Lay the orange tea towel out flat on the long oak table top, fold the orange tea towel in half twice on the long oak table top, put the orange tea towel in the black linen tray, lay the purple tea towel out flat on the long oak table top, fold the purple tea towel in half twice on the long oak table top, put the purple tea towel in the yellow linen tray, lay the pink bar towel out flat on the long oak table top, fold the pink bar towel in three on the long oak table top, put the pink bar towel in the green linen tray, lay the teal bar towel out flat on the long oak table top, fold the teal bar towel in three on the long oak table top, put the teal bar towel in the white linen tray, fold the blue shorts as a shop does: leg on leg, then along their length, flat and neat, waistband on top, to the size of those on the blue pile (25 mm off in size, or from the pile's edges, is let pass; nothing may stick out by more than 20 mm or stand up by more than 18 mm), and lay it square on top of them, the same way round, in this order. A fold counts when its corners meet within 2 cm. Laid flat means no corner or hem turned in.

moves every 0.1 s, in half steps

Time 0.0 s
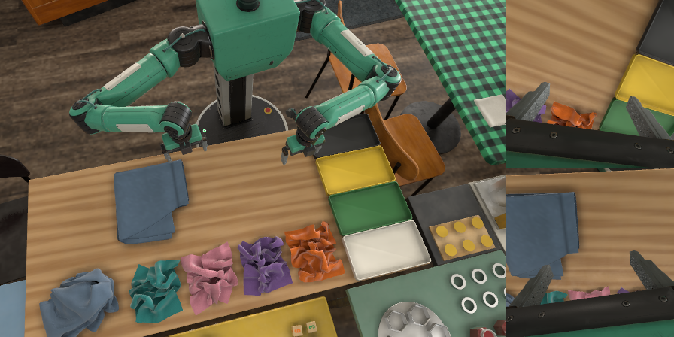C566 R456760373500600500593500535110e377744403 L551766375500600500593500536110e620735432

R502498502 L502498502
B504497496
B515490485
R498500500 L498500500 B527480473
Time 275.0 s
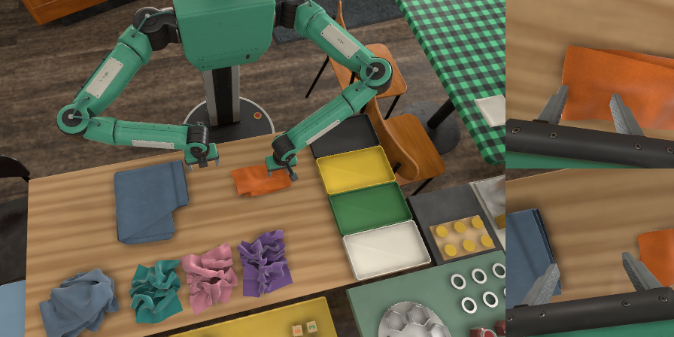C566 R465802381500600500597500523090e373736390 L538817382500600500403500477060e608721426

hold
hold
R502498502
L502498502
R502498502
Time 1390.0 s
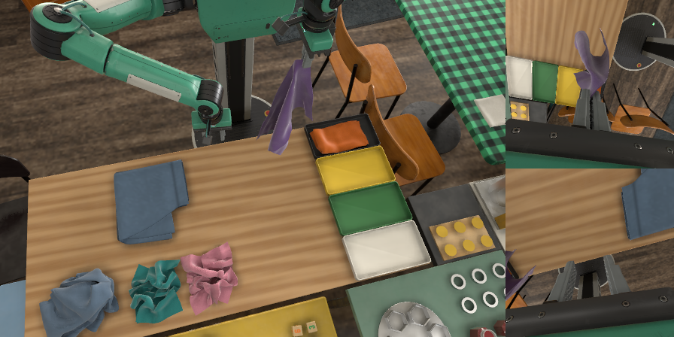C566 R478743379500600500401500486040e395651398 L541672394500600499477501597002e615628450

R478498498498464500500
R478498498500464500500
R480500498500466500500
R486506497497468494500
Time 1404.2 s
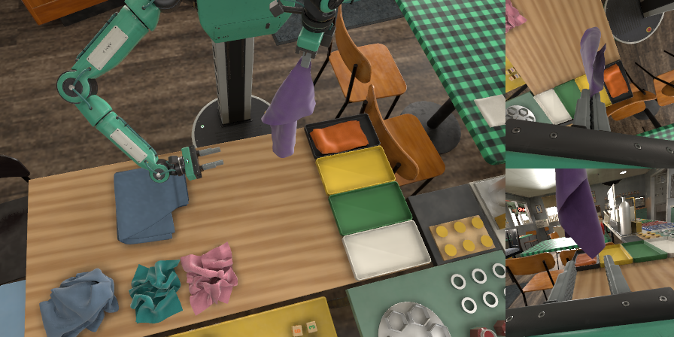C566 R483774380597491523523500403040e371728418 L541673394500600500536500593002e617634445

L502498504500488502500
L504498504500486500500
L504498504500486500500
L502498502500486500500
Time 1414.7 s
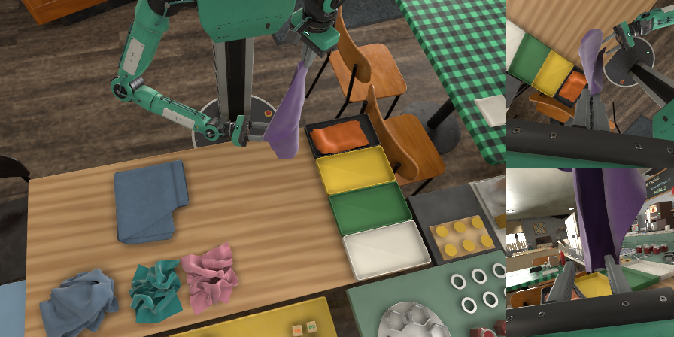C566 R527771401594474479478500402042e393773453 L541673394500600500438500578002e614624453

R518492498
hold
hold
hold
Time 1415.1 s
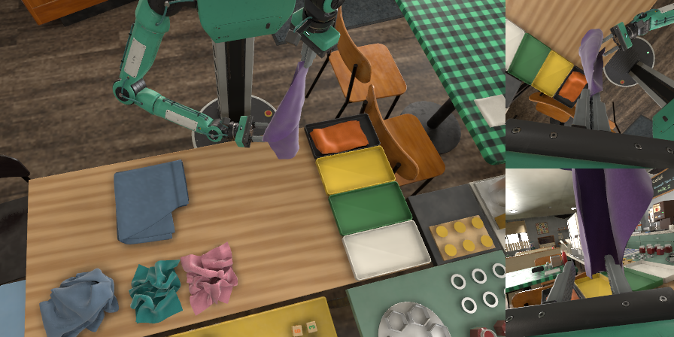C566 R530770401595474481480500402042e394773451 L541673394500600500438500578002e614624453

hold
R500500502500500500497
R500500502500500500508
hold
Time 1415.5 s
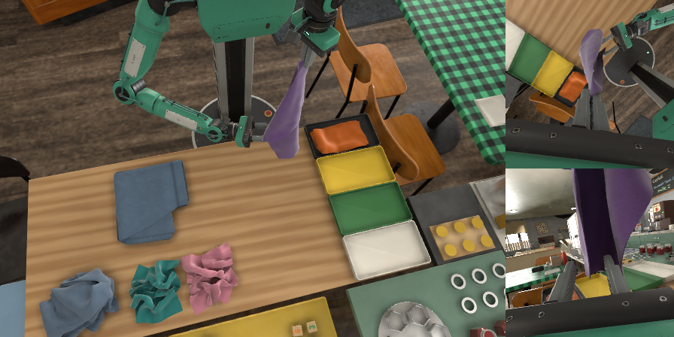C566 R530770401595474481480500402040e394773451 L541673394500600500438500578002e614624453

R500498502498500500497
hold
R500498502500500500500
R500498502500500500497
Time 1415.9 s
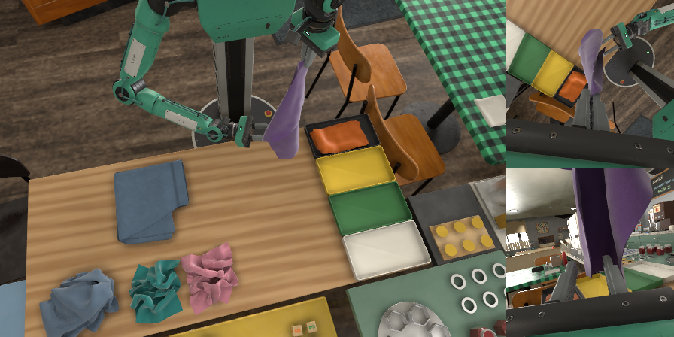C566 R530770401595474481480500402033e394773451 L541673394500600500438500578002e614624453

hold
R500498502500500500497
hold
R500498504500500500497
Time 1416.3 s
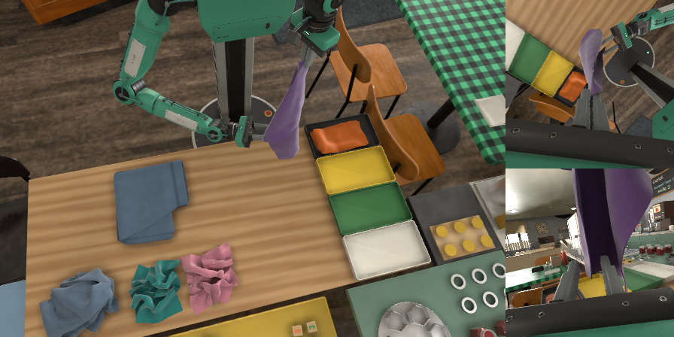C566 R530770401595474481480500402027e394773451 L541673394500600500438500578002e614624453

hold
R502498502500500500497
hold
R500500502500500500497
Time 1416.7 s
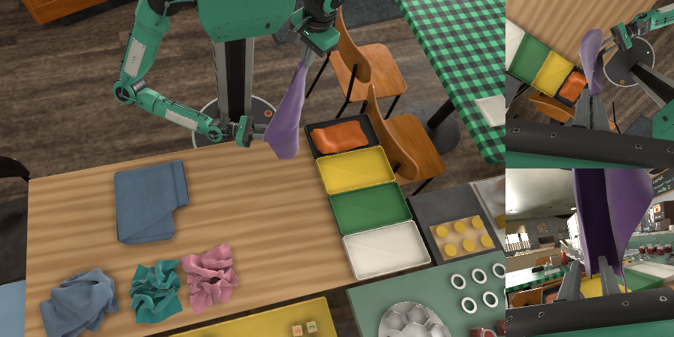C566 R530770401595474481480500402021e394773451 L541673394500600500438500578002e614624453

hold
R500498502500500500497
hold
R500498502500500500497
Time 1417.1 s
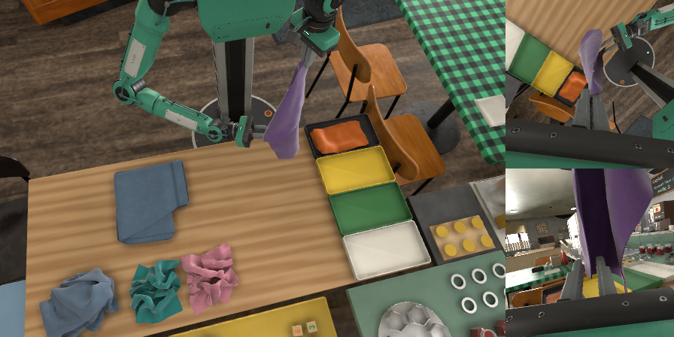C566 R530770401595474481480500402015e394773451 L541673395500600500438500578002e614624453

hold
R500498502500500500497
hold
R500498502498500500497
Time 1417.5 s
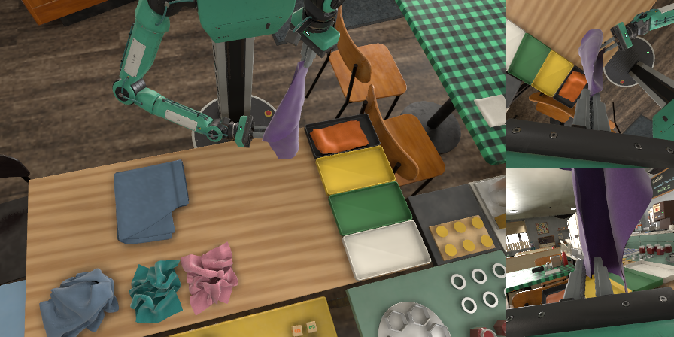C566 R530770401595474481480500402009e394773451 L541673394500600500438500578002e614624453

hold
R500500502500500500497
hold
R502498504500500500497
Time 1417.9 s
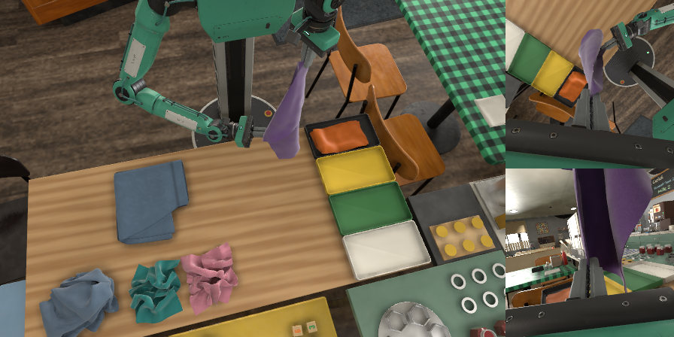C566 R530770401595474481480500402002e394773451 L541673394500600500438500578002e614624453

hold
R500498502
R500498502500500500508
hold
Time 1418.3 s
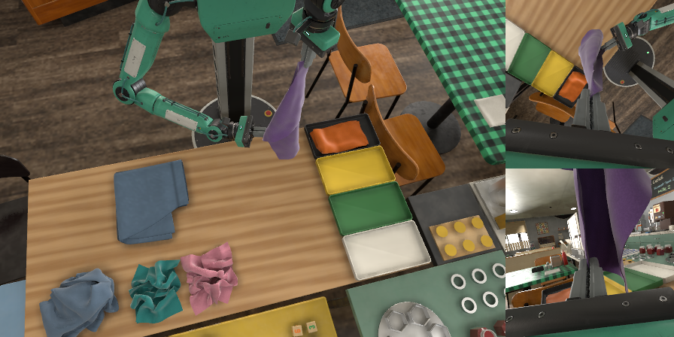C566 R530770401595474481480500402002e394774451 L541673394500600500438500578002e614624453

R500498502
hold
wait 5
R500500502500500500504
hold
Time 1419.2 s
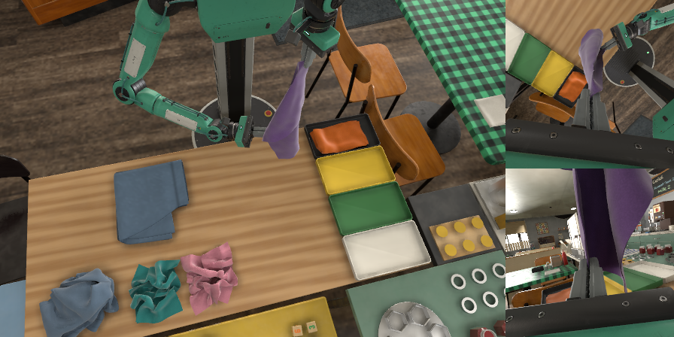C566 R530770401595474481480500402002e394773451 L541673394500600500438500578002e614624453

hold
hold
hold
hold
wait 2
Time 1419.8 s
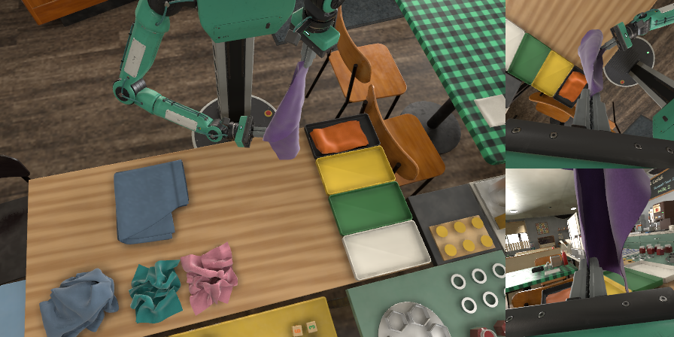C566 R530770401595474481480500402002e394774451 L541673394500600500438500578002e614624453

R484486496503494512500 L507508507498504504500
R467476491504486522500 L515516510497508506500
R457474486505484527500 L519520510497510506500
R457476488505484527500 L519520508497510506500
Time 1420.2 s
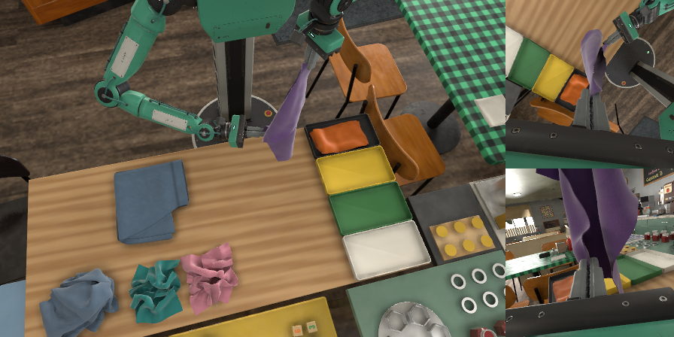C566 R523766398599489488488501401002e384761439 L544677396496600498443499582002e619627454

R459476490505484527500 L517520512497510506500
R457476490505484529500 L517522512497508508500
R457478490505484529500 L517522512497510508500
R455478488507484527500 L517520512497510506500
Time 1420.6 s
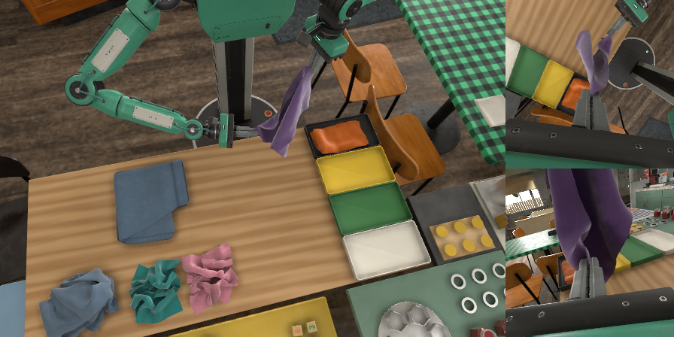C566 R514762396600510500499504400002e373736422 L548681397491600497449498586002e625632456

R455476488507484527500 L517518510497510506500
R457474490505484527500e484380456 L517518510497510506500
R457474492505482529500e489392469 L517518510497510506500
R455476492505482529500e492400477 L517518512497510506500
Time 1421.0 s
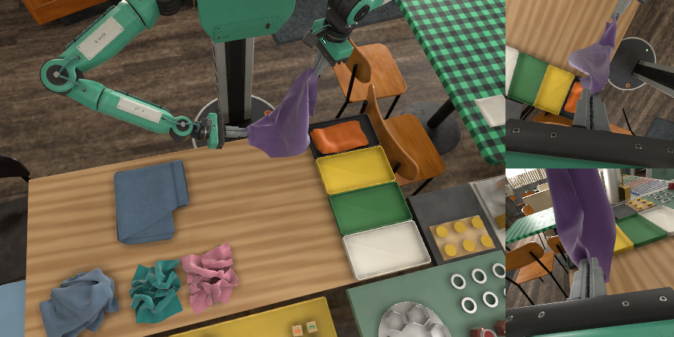C566 R504757393595529512509510401002e368711413 L551686399487599496455498590002e631636458

R455476490505484529500e498406482 L519520514499510508500
R455474490505484529500e499416488 L517522514499510508500
R454466493501488528500e494418497 L511526515497508508500
R452460499495492528500 L506536519497506508500
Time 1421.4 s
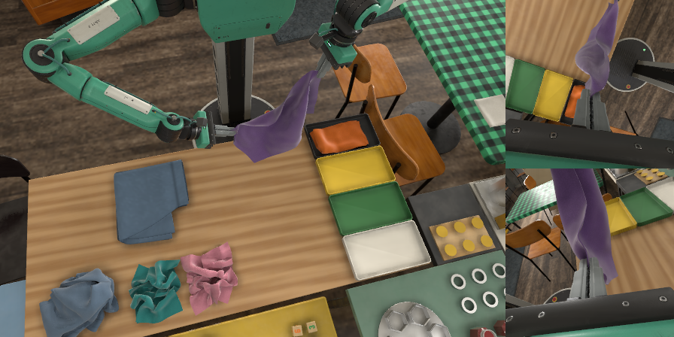C566 R493751391586547520515515402002e367692412 L554692401481598496462497592002e637642461

R453454503491492527500 L502538520499506508500
R455452506491492529500 L502538520499506508500e517524508
R455454504491492529500 L502538520499506508500
R457454504493492527500e490468519 L502538520499506508500
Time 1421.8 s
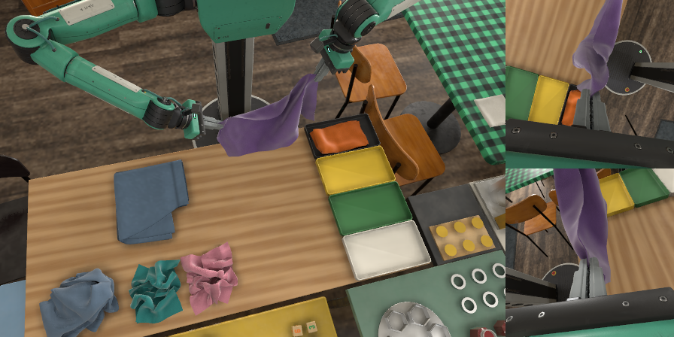C566 R483741391573565520517512402002e363678417 L554700405475597496466495594002e641647464

R458456502493492527500e490476517 L502540518499506508500
R456456502491492529500 L502540518501508508500
R456454502491492529500 L502538518499508510500
R456454502491492527500 L502538520499506510500
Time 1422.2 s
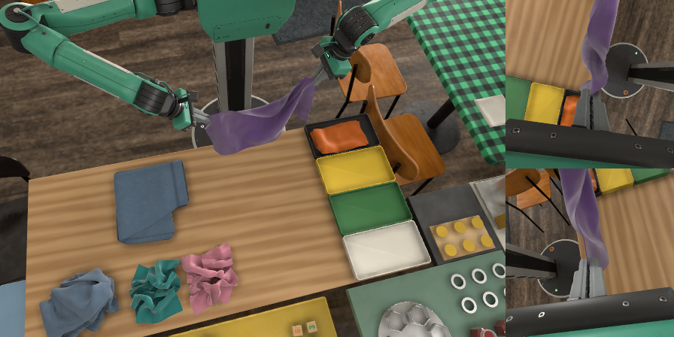C566 R473732391558579519519510402002e360673422 L555709408468595497471493596002e646654466

R454452501491490527500 L502538520499506508500
R454452501491490529500 L502538520499506508500
R452452501493492529500 L502538520499506508500
R456456502493494527500 L502534520499506508500e513522511
